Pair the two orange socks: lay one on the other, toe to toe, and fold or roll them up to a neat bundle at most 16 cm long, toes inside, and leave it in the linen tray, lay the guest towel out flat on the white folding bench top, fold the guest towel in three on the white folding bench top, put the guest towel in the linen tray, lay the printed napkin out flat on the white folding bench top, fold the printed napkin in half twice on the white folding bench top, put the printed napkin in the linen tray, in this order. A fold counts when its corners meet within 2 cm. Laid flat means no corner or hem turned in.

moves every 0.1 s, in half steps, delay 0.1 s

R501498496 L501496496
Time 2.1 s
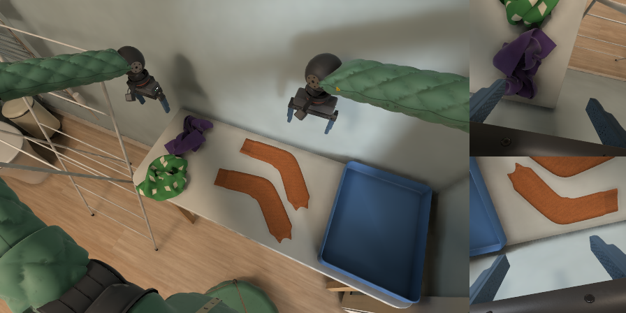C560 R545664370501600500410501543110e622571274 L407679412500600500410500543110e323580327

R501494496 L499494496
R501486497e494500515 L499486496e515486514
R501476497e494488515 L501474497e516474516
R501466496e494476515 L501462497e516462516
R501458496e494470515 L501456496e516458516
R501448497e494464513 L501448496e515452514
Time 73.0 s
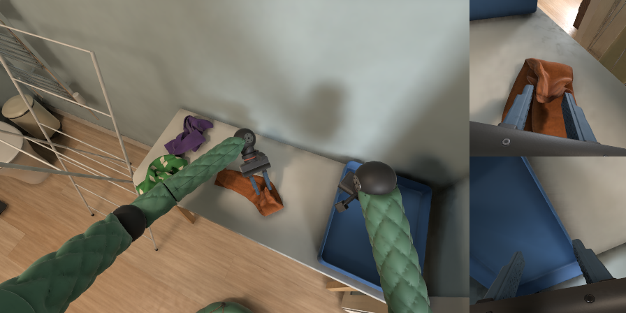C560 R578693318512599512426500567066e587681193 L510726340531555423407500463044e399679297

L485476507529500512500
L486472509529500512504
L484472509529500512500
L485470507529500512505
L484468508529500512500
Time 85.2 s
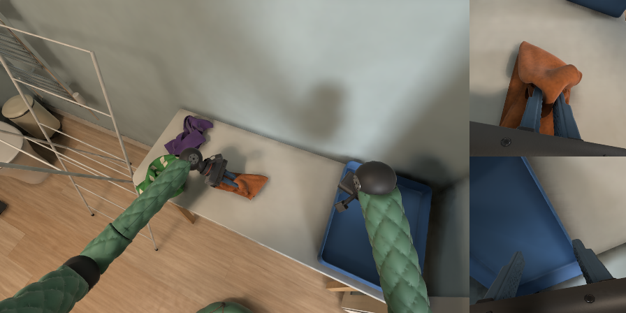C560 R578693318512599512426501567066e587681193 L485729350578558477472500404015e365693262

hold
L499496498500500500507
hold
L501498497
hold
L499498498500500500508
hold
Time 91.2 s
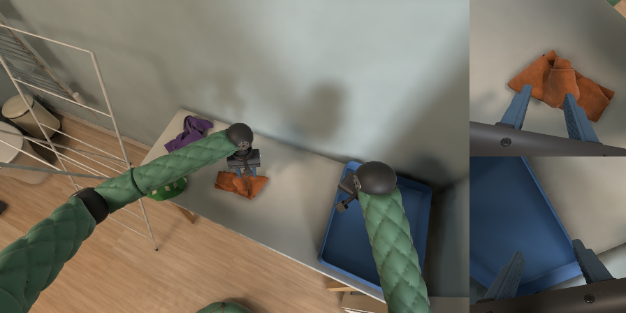C560 R578693318512599512426501567066e587681193 L496711349505599486401506508044e377666309

L520500491515532506500
L518500492515532508496
L520498491515534508500
L520502491513534506500
L520522489511532507500
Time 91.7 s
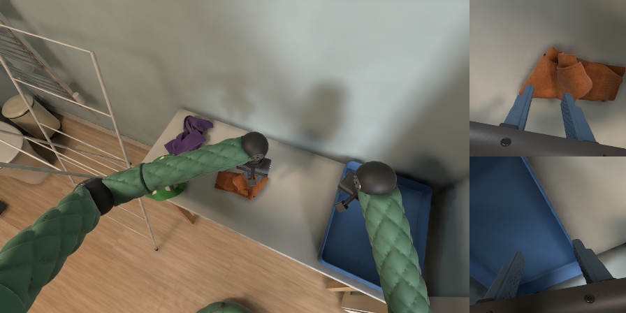C560 R578693318512599512426500567066e587681193 L501712347496600500408496538038e382662314

L521550487507532508500
L518566490504532507500
L515572493504530507500
L507560496503518503500
L500546500
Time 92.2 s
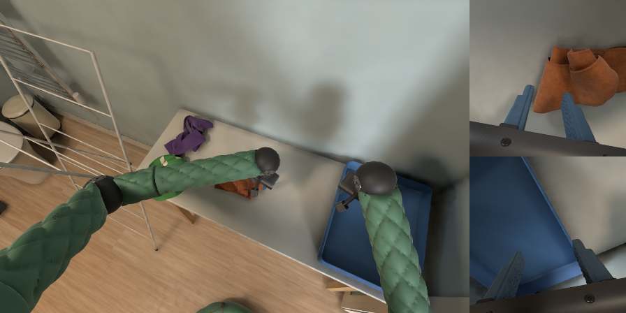C560 R578693318512599512426500567066e587681193 L506727345490599507423488562038e388664314

L496534499
L496528499e512502498
L497520499
L500510500
L499506498
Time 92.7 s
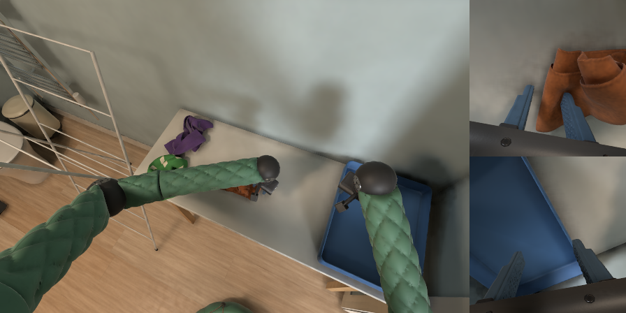C560 R578693318512599512426500567066e587680192 L506735345491599508423488563038e389665313

hold
L497504499500500500500
hold
hold
L497504499499500498495
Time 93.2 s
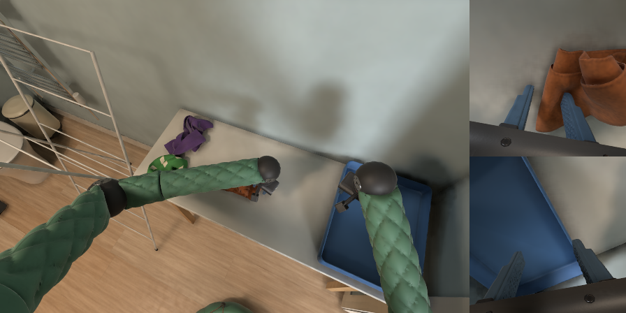C560 R578693318512599512426500567066e587680193 L506735345490599508423487563038e389665313

hold
L494504500499500498492
L494504500
L494506500500500500494
L494506500
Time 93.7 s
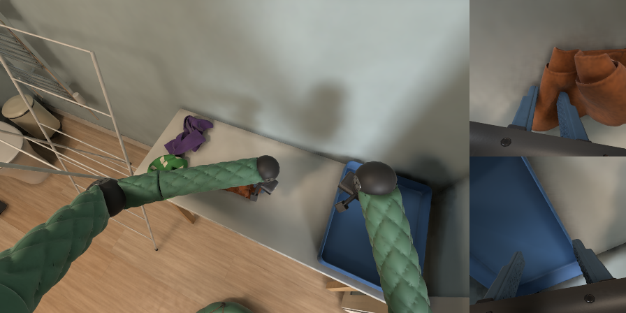C560 R578693318512599512426500567066e587680193 L505735346490599508423487563022e389665313

L496506499497500499492
L494506500
L496506499499500498495
L496506499
L495506497500500500494
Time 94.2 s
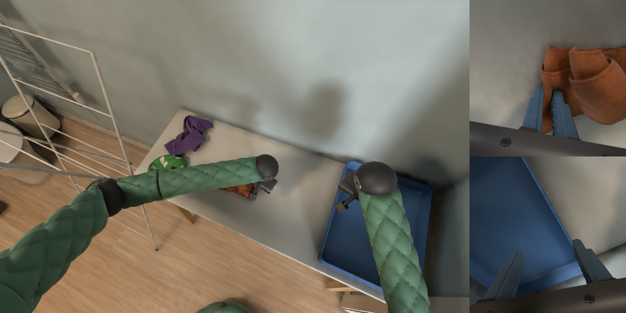C560 R578693318512599512426500567066e587680193 L505735346490599508423487563012e388664313

hold
L496508499
hold
hold
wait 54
L492490501497494490500
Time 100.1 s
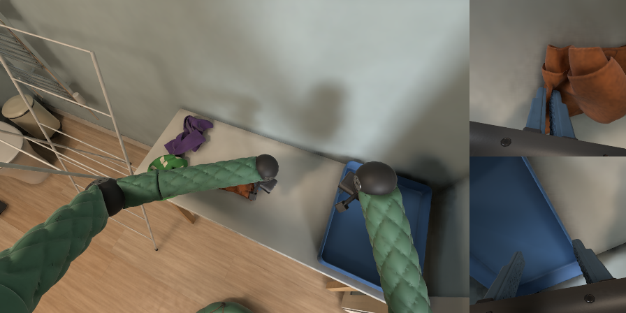C560 R578693318512599512426500567066e587680193 L505735346490599508423487563007e388664313

L488474502494488483500
L484464503494486481500
L485458499492486482500
L479458501491484480500
L475464502494486481490
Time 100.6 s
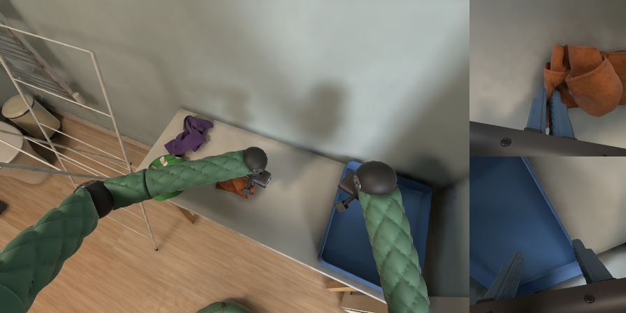C560 R578693318512599512426500567066e587681193 L501726347506600502415504553006e377665310

L470466504494486481500
L468468506494486481500
L463472510494484481500
L461474511494486481500
L459480511492486482500
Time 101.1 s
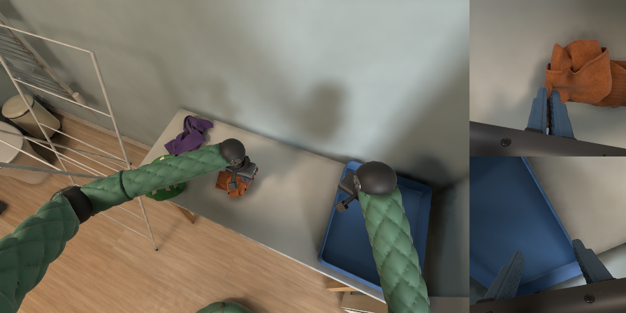C560 R578693318512599512426500567066e587680193 L492719350523597498411521541005e361664306

L458484512492486482500
L457492510494484481500e449494479
L457496510494484481500
L459498509493486479500
L464500506493486479500
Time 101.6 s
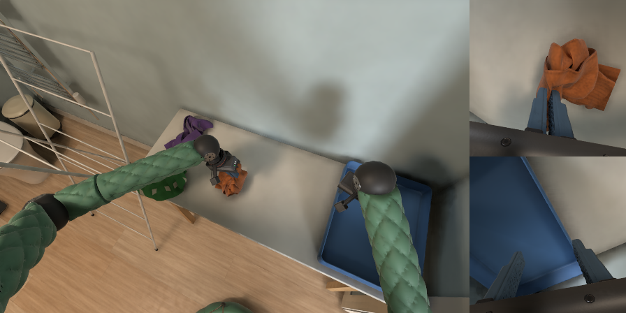C560 R578693318512599512426500567066e587681193 L481717353540592496412539527005e346662299

L466504507494486481500
L468510506494486483500
L472516505494484481500
L478520503494484481500
L480524504494484481500
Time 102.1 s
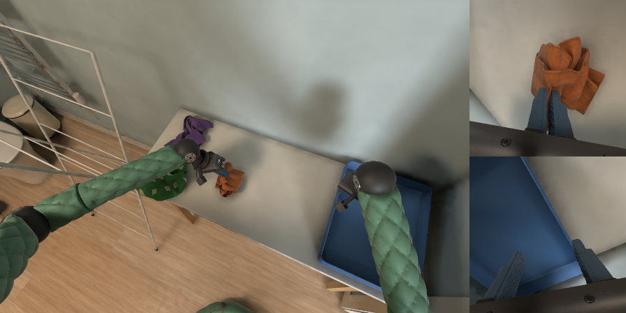C560 R578693319512599512426501567066e587681193 L473721355556583497418555512005e336662290

L484528503494486481500
L489532504494486481500
L494528502494486483500
L497518499496490489500
L499506498
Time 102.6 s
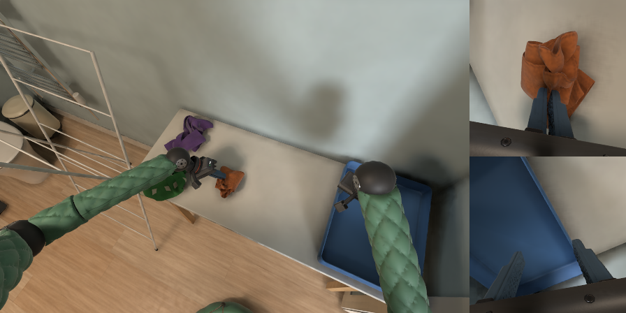C560 R578693319512599512426501567066e587681193 L470728356568574500426568500005e333666281

hold
hold
hold
L494496494
L486494488
L483496487
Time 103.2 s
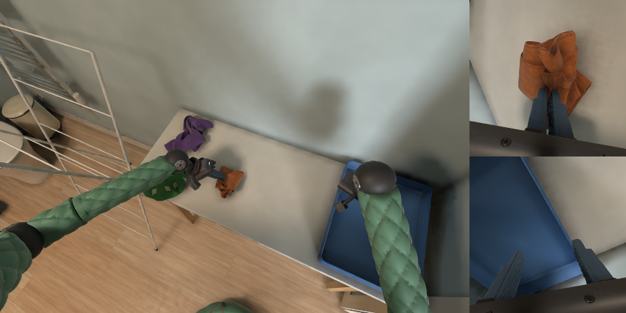C560 R578693319512599512426501567066e587681193 L468728356568574500426568500005e331666281

L485498486
L488498489
L492498494500500500514
L497498497500500500503
L499498496500500500506
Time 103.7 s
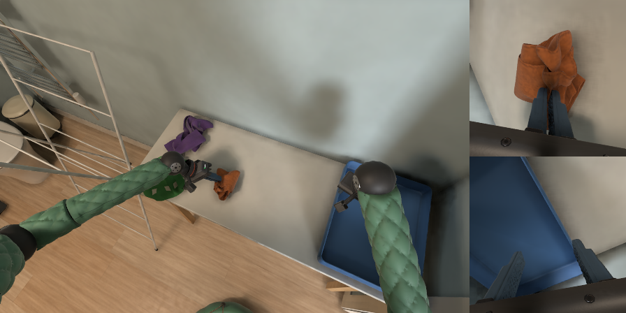C560 R578693318512599512426501567066e587681193 L465728354568573500427568500019e329665279

hold
hold
hold
L501496497500500500506
hold
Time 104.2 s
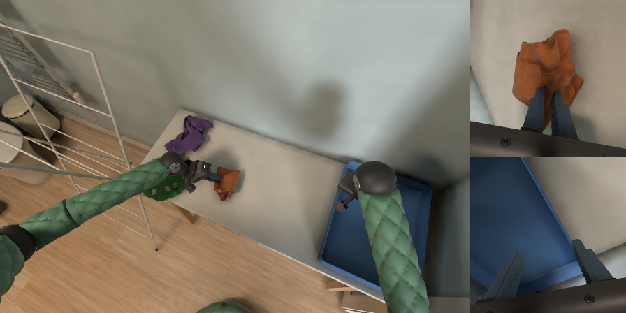C560 R577693319512599512426501567066e587681193 L465728354568573500427568500017e328665279

L499496498500500500505
hold
hold
hold
L491488497
L477480495
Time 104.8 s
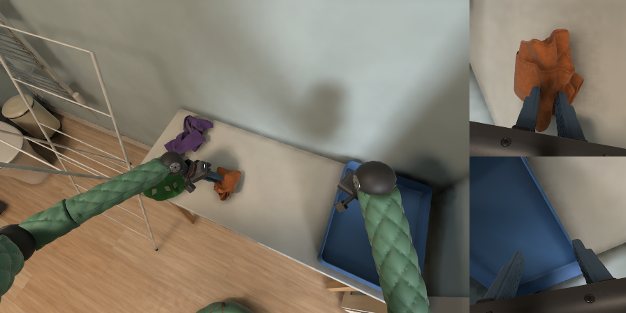C560 R578693319512599512426501567066e587681193 L464728354568573500427568499022e328664279

L473474496
L478472497
L483472499
L487474498501500502511
L491474499497490511500
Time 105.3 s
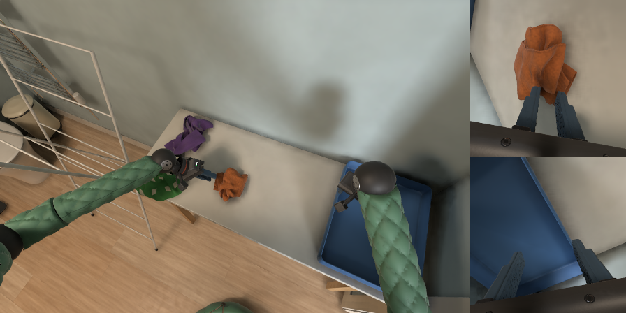C560 R577693318512599512426501567066e587681193 L459721353568574500426568500022e322659279

L494474500495482518522
L496472501495478523500
L495472504495476525511
L496470508495476525500
L498470507495476525511
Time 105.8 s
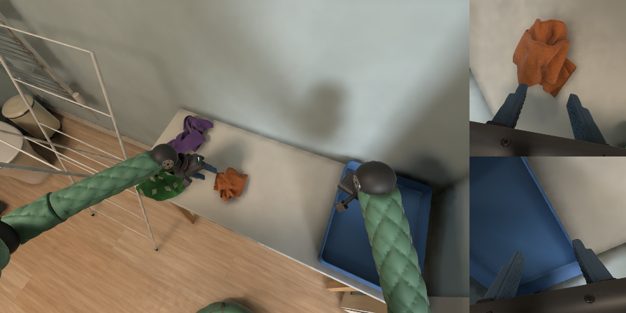C560 R578693318512599512426501567066e587681193 L457715355551586508416552481055e323657283

L499468509494476525500
L500466513495476523511
L502464514495476525500
L501468510495478523500
L502476506496486514500
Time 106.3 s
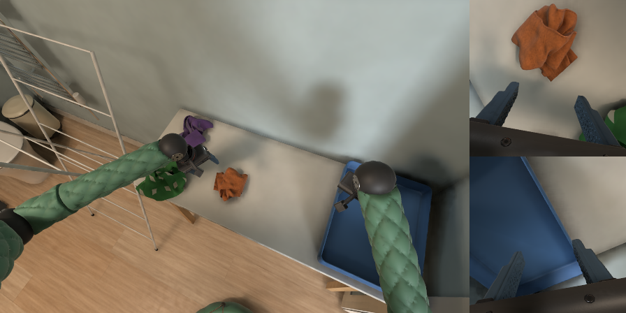C560 R578693319512599512426501567066e587681193 L457707359529595513414531460077e331658290

hold
L499496498501500502500
hold
L501498497500502500486
L497512497499514498500
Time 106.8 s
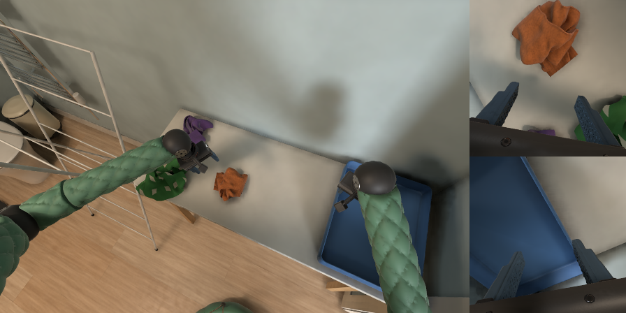C560 R577693318512599512426501567066e587681193 L457706359526596512414529458077e332658291

L492526496501526497472
L491532497501530497500
L494530496501532497483
L496528495501534497500e504492511
L498526494501532497486
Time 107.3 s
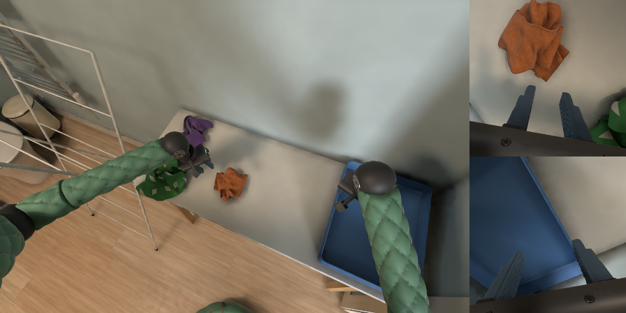C560 R577693319512599512426501567066e587680193 L456714359531595505406531483034e330656292

L498528494499532498500
L498528494499532496488
L498526494501532496500
L499528492501530497500
L502528493502518499500
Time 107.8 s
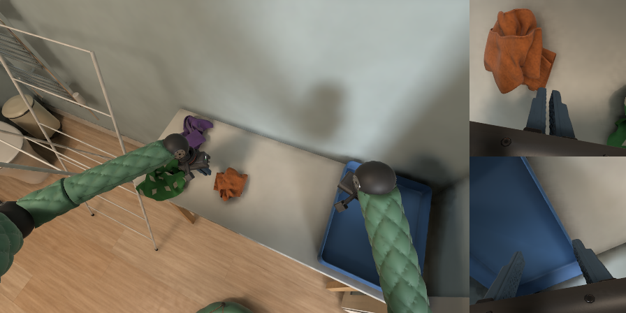C560 R578693319512599512426501567066e587680193 L455723358534594496407534511006e330655293

L504528492500506500494
L506530492500502500500
L508530493
L510528492
L509524495
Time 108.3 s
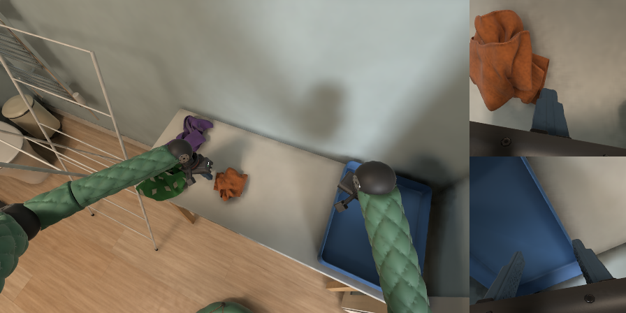C560 R578693318512599512426501567066e587680193 L456731356534594495407534514000e333658292

L506514498
hold
hold
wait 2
L505494496
L511492494
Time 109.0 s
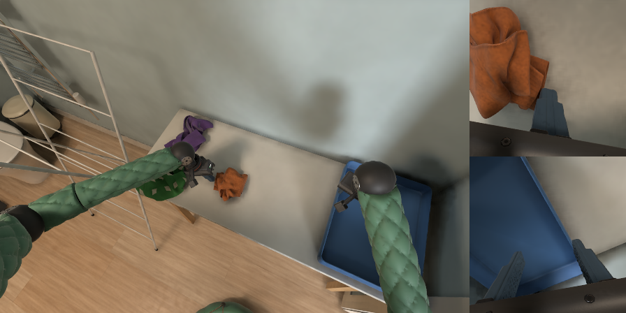C560 R577693319512599512426501567066e587680193 L457733356534594495407534514000e334659292

L515490493
L513490496
L515492495
L517494494
L517496494
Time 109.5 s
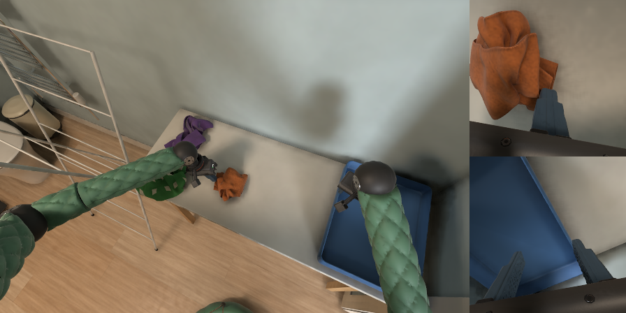C560 R578693319512599512426501567066e587680193 L461732356534594495407534514000e337661292

L515496495
L511498494
L507498496
L505504496
L503508497
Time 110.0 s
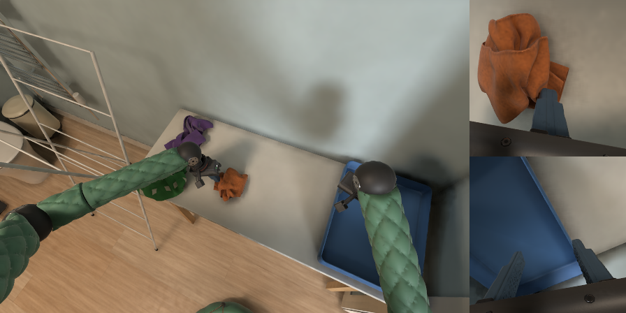C560 R578693319512599512426501567066e587680193 L464732355534594495407534514000e338662293

L501512496
L501510497500500500514
L503504497500500500508
L503500497500500500513
L503502497
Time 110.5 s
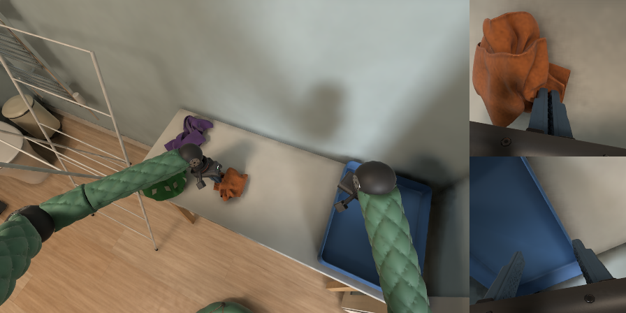C560 R578693318512599512426501567066e587680193 L464734355534594495407534514013e339663292

L508500498500500500514
L507500496
L507500496501500502507
L509500495
L509500495500500500507
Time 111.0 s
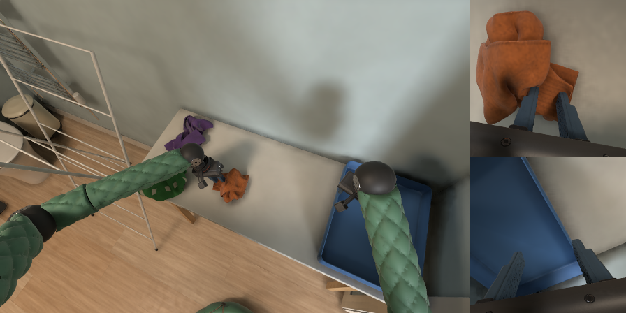C560 R578693319512599512426501567066e587680193 L466733355533594495407534514026e341663293

L509498495
L507500496500500500507
L509498495
L507498496500498500507
L509498495
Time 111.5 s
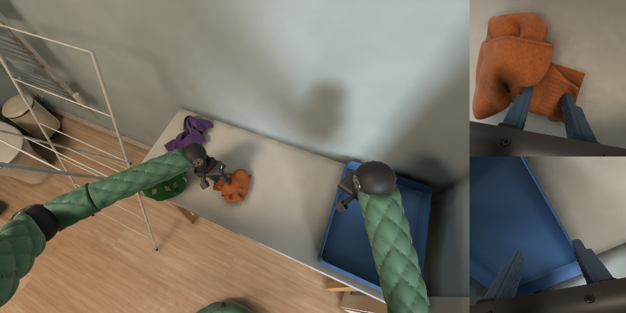C560 R578693319512599512426501567066e587680193 L468733354533594495407533514046e342664293

L507500496499500498507
L509498495
L510500497500500500507
L510500497
L508500498
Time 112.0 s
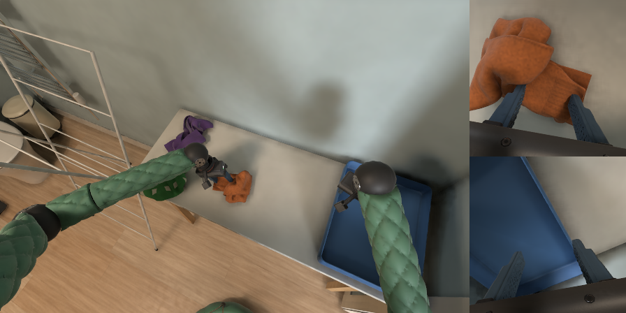C560 R578693318512599512426501567066e587680193 L470732354533594495407533514060e343664294

L507500496
hold
hold
L501500497
hold
L499500498500500500490
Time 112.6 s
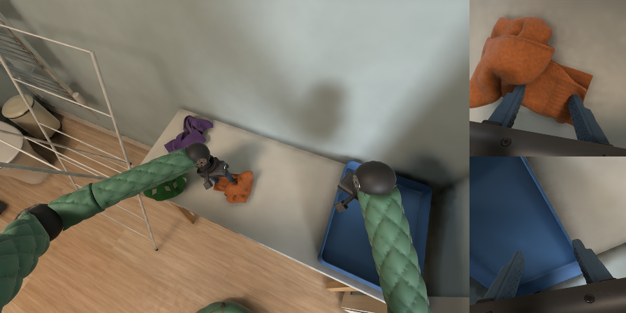C560 R577693318512599512426501567066e587680193 L471732354533594495407533514060e344664294

L497502499501500504490
L494504500502500506495
L494502500502500508500
L493502498501500508490
L495502497501500508490
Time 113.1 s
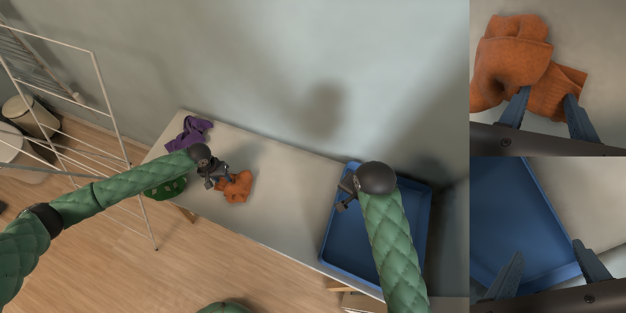C560 R578693319512599512426501567066e587680193 L469733354528596496405528514036e345664295

L495502497502500512503
L497502497504500518500
L497504499504500520500
L499506498503500522500
L499506498503500522497
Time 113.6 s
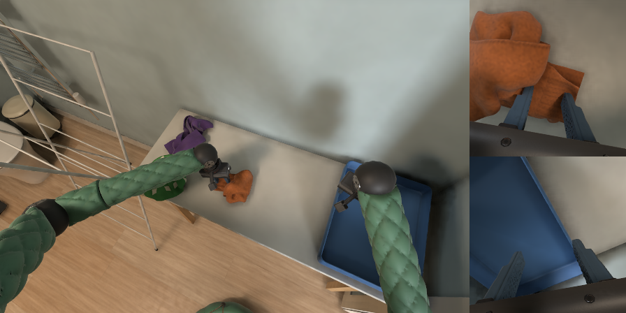C560 R578693318512599512426501567066e587680193 L468734354513599498402513515039e350664298

L501508497503500522500e542502526
L501506497504500520500
hold
hold
hold
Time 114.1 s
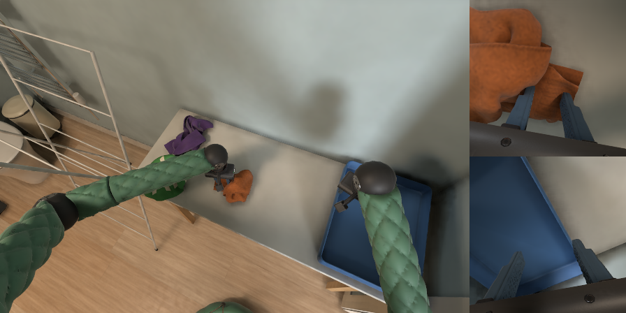C560 R578693318512599512426501567066e587681193 L469735354500600500401500515036e354664302

hold
L501506497501500502505
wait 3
L501506496501500502505
L501506496501500502496
hold
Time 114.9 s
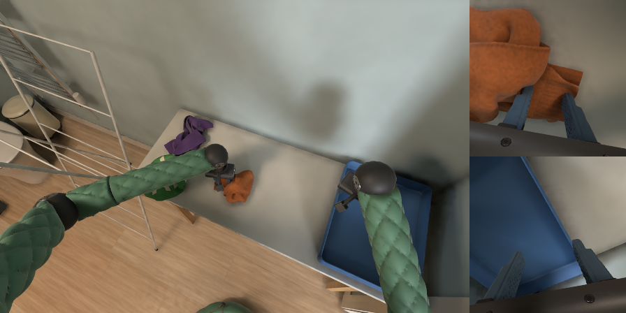C560 R578693318512599512426501567066e587681193 L469735354500600500401500515032e355664302

hold
hold
L497504497501500502494
hold
hold
L499504498
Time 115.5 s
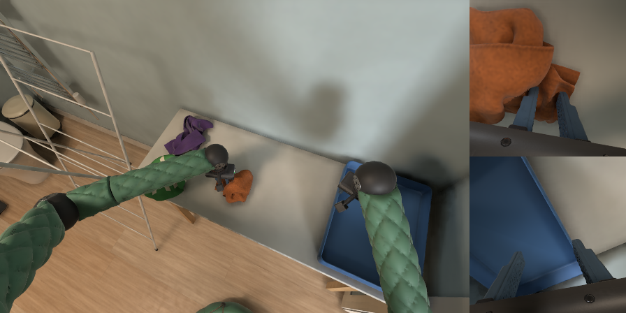C560 R578693318512599512426500567066e587681193 L469735354500600500401500515026e355664302

L499504498501500502494
hold
hold
hold
L499504496500500500494
hold
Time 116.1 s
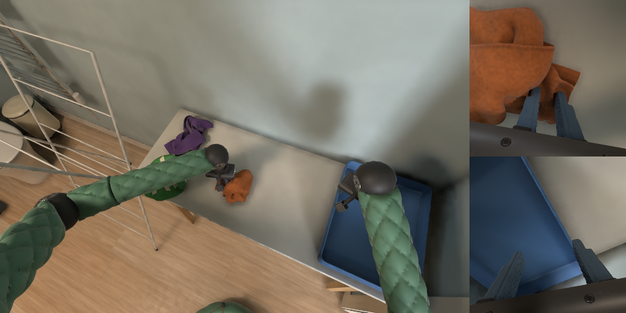C560 R578693318512599512426500567066e587681193 L469735354500600500401500515015e355664302

L499502496500500500494
hold
L499504496501500502497
hold
hold
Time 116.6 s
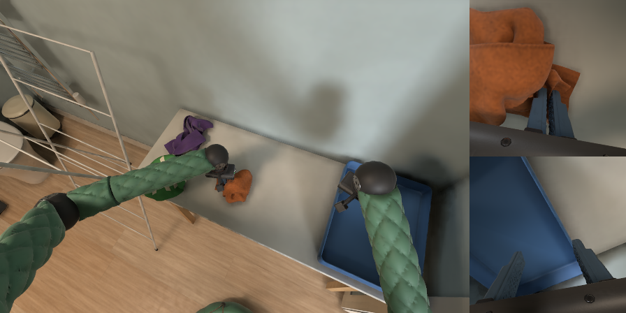C560 R578693318512599512426500567066e587681193 L469735354499600500401499515005e355664302

hold
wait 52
L499492496
L499480496
L501472497
L504468499
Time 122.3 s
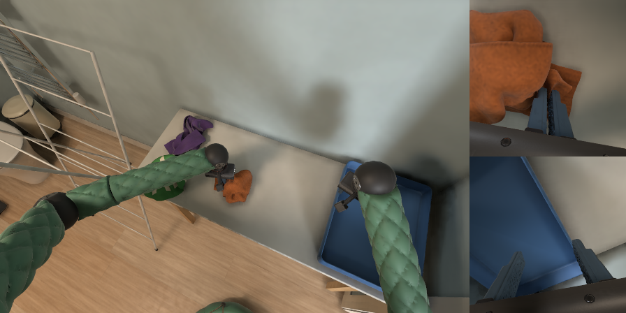C560 R578693319512599512426501567066e587681193 L469732354499600500401499515005e354663302

L503468497
L503470497
L503482497
L501492497
hold
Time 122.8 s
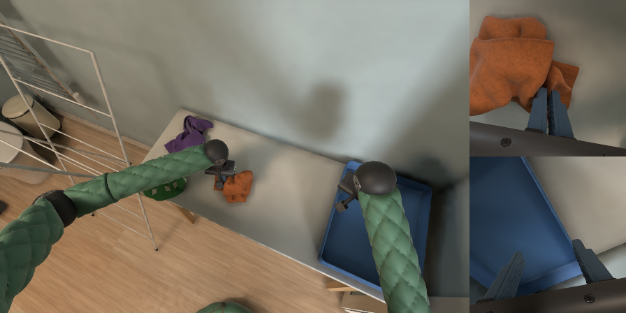C560 R578693318512599512426501567066e587681193 L470727354499600500401499515005e354662303

hold
hold
hold
L497496499
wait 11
L499512498
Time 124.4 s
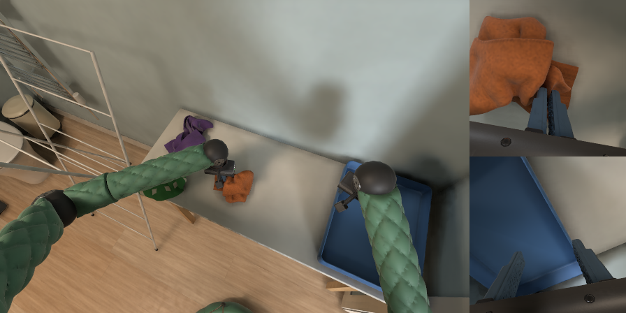C560 R578693318512599512426501567066e587681193 L469727354499600500401499515005e354662303

L497524499
L496528499
L496522499
L495518497
L496510499500500500505
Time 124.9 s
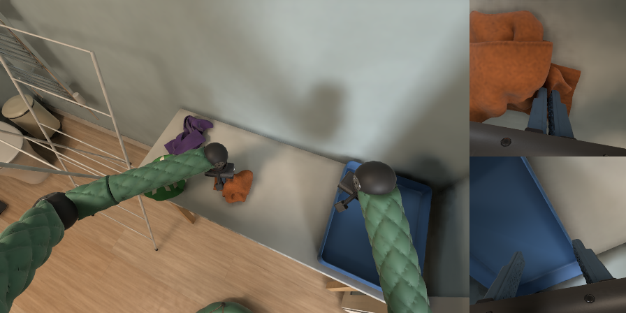C560 R578693319512599512426501567066e587681193 L468734354499600500401499515005e354664302

L496504499
L494500500500500500514
L492498501
L492498501500500500509
L491496499
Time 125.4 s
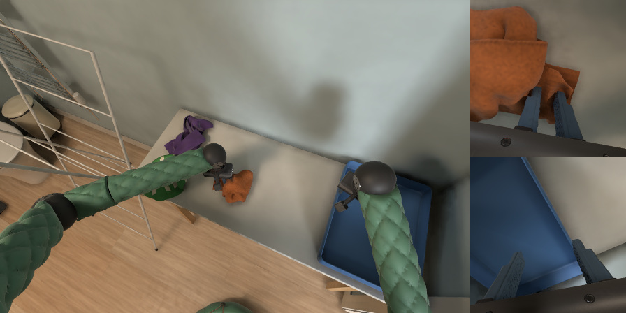C560 R578693318512599512426501567066e587681193 L466735355499600500401499515028e353663301

L489496499502500499509
L489498499
L489500499500500500509
L491498499
L491498499500500500508
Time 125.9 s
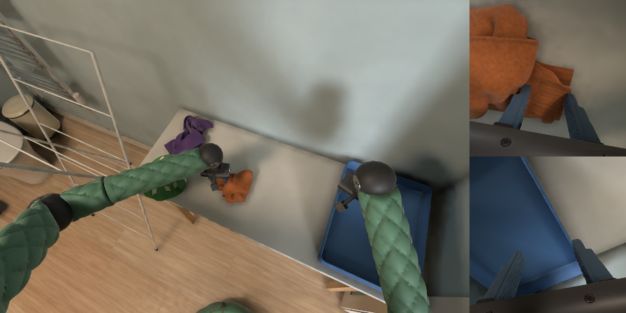C560 R578693318512599512426501567066e587681193 L464735355500600500401500515045e351663301

L489498499
L489498499
hold
hold
hold
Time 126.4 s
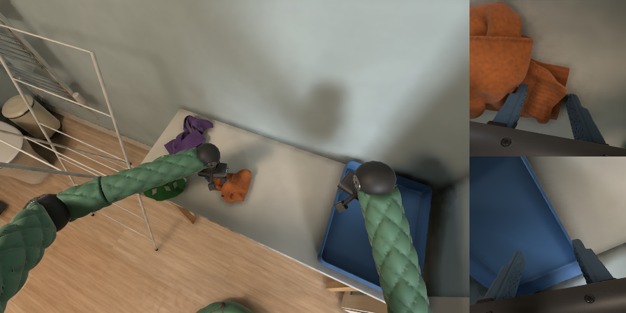C560 R578693319512599512426501567066e587681193 L462735355500600500401500515054e349662300

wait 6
L499500498499500496500
L499504498499500492500
L499506498499500492500
L499504498499500492500
L499504498
